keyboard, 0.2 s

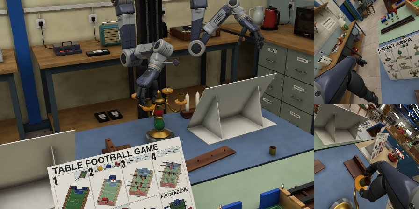R -54 576 1405, 0 100 -1, -71 -1 -71, 43, tips 14 18 124, 24 76 125, 6 76 125, -10 40 63, -22 39 57. L 473 444 1829, 0 100 0, -77 0 63, 96, tips 15 12 123, 23 -105 124, 6 -106 126, -10 -40 66, -21 -39 60. Base. Camera 811, -1 39 92, 100 3 0

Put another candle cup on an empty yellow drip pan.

R> a1 r22 w1 middle 1 0 0 ring 0 -1 1 little 1 0 1
